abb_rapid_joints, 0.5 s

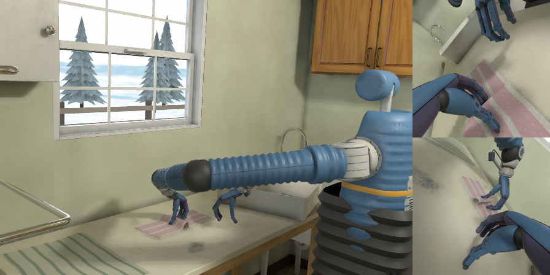R joints 72 12 -92 110 36 -80 75, 557 220 50, 0 0 -100, 90 44 0, 60, tips 15 4 143, 23 79 142, 6 79 142, -11 80 138. L joints 81 52 -98 82 122 -59 -75, 759 346 16, 0 1 -100, -1 100 1, 50, tips 14 -2 143, 23 -67 141, 6 -67 142, -10 -67 138. Torso joints 451. Camera -521 1585 703, 66 -73 -16, -73 -68 5
T_ROB_R: MoveAbsJ [72.4,11.9,-91.9,109.8,35.9,-79.9,75.2], vmax, fine, tool0;
T_ROB_R: g_MoveTo 59.9;
T_ROB_R: Set_thumb [14.9,3.9,143.4];
T_ROB_R: Set_index [23.3,78.8,142.2];
T_ROB_R: Set_middle [6.1,78.9,142.1];
T_ROB_R: Set_ring [-10.7,79.9,137.8];
T_ROB_L: MoveAbsJ [80.7,52.5,-97.7,81.7,122.3,-59.2,-74.5], vmax, fine, tool0;
T_ROB_L: g_MoveTo 49.6;
T_ROB_L: Set_thumb [14.3,-2.5,143.3];
T_ROB_L: Set_index [23.0,-67.0,141.4];
T_ROB_L: Set_middle [6.0,-67.1,141.5];
T_ROB_L: Set_ring [-10.4,-66.8,137.6];
Set_torso [451.1];

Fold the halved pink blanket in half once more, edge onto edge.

T_ROB_R: MoveAbsJ [72.4,12.0,-91.9,109.8,36.0,-79.8,75.2], vmax, fine, tool0;
T_ROB_R: g_MoveTo 60.0;
T_ROB_R: Set_thumb [14.8,4.1,143.2];
T_ROB_R: Set_index [23.3,78.9,142.2];
T_ROB_R: Set_middle [6.1,79.3,142.1];
T_ROB_R: Set_ring [-10.7,80.0,137.7];
T_ROB_L: MoveAbsJ [80.8,52.1,-98.1,81.4,121.9,-59.5,-74.0], vmax, fine, tool0;
T_ROB_L: g_MoveTo 0.0;
T_ROB_L: Set_thumb [15.9,-37.6,144.9];
T_ROB_L: Set_index [21.1,-48.5,137.6];
T_ROB_L: Set_middle [6.0,-53.0,139.8];
T_ROB_L: Set_ring [-10.3,-54.5,137.5];
